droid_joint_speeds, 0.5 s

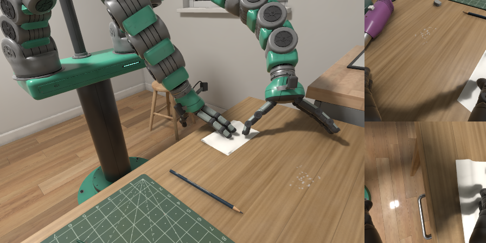R joints -19 17 6 24 37 4 -23, 700 29 731, 32 31 -90, 95 -10 30, 126, tips 0 -102 126, 12 102 129, -12 103 128. L joints -10 25 9 10 39 16 2, 913 87 776, 42 -49 -76, -82 -57 -9, 126, tips 0 100 127, 12 -102 129, -12 -102 129. Camera 1058 -407 1099, -63 59 -51, 71 70 -6

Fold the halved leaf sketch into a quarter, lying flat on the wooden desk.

[0.00, 0.00, 0.00, 0.00, 0.01, 0.01, -0.01, 0.00, 0.000, 0.000, 0.000, 0.000, 0.000, 0.000, 0.000, 0.000, 0.000, 0.00, -0.06, 0.09, 0.11, 0.04, -0.08, -0.22, 0.00, 0.000, 0.004, -0.003, 0.000, 0.000, 0.000, 0.000, 0.000, 0.000]
